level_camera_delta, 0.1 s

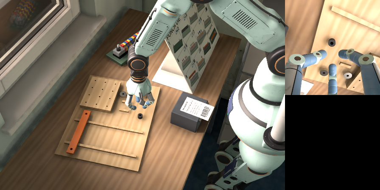R 0 1077 892, 1 100 1, -93 1 37, 29, tips 0 -22 146, 20 12 146, -20 11 146. Base. Camera 1149, 1 75 66, 100 -1 0

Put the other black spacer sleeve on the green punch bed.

R505521484499501500501t500500500i500499500m500500500 B500500500
